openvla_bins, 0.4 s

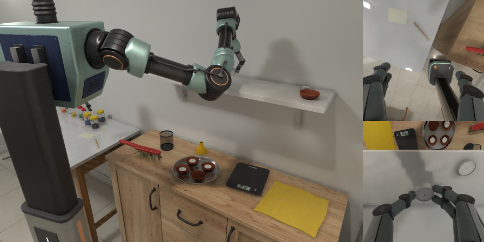R 227 -232 1179, 21 73 64, -83 -20 51, 31, tips 0 -23 145, 12 26 147, -12 24 147. L -589 -80 1519, 2 91 42, 94 12 -31, 126, tips 0 75 145, 12 -74 147, -12 -74 147. Base. Camera 834, -2 -90 -43

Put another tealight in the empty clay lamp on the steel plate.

67 137 110 121 128 133 32 128 128 128 128 128 128 128 128 128 128 128 128 128 128 128 255 128 128 128 128 128 128 128 128 128 128 128 128
